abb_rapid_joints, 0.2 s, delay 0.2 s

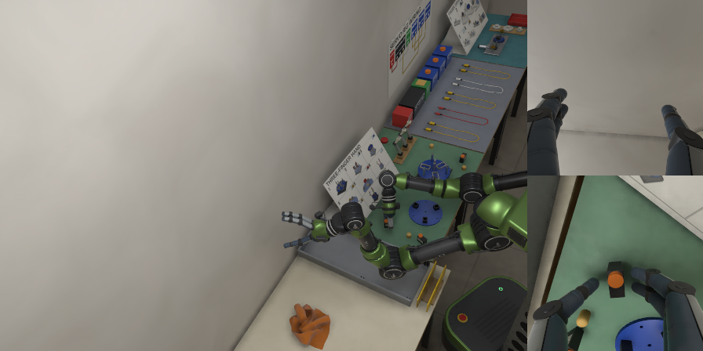R joints -44 58 42 41 -106 87, 517 293 831, 0 0 -100, 83 -55 0, 44, tips 0 -31 146, 12 30 147, -12 30 147. L joints 57 57 107 -4 -107 -7, 451 812 1305, 55 83 12, -4 17 -98, 126, tips 0 75 145, 12 -74 147, -12 -74 146. Torso joints 456. Base. Camera -433 1137 2592, 66 -22 -72, -50 -84 -20
T_ROB_R: MoveAbsJ [-43.7,58.3,42.0,40.9,-105.8,86.8], vmax, fine, tool0;
T_ROB_R: g_MoveTo 43.9;
T_ROB_R: Set_thumb [0.0,-31.1,145.5];
T_ROB_R: Set_index [11.5,29.9,146.5];
T_ROB_R: Set_middle [-11.5,29.9,146.5];
T_ROB_L: MoveAbsJ [57.5,57.5,107.4,-4.3,-107.3,-7.4], vmax, fine, tool0;
T_ROB_L: g_MoveTo 126.1;
T_ROB_L: Set_thumb [0.0,75.2,145.4];
T_ROB_L: Set_index [11.5,-73.6,146.7];
T_ROB_L: Set_middle [-11.5,-73.7,146.3];
Set_torso [455.6];
Set_base [0.0,0.0,0.0];

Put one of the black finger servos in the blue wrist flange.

T_ROB_R: MoveAbsJ [-43.6,58.5,41.6,40.8,-105.6,86.6], vmax, fine, tool0;
T_ROB_R: g_MoveTo 38.9;
T_ROB_R: Set_thumb [0.0,-27.1,145.5];
T_ROB_R: Set_index [11.5,25.9,146.5];
T_ROB_R: Set_middle [-11.5,25.9,146.5];
T_ROB_L: Set_index [11.5,-74.1,146.5];
T_ROB_L: Set_middle [-11.5,-74.6,146.3];
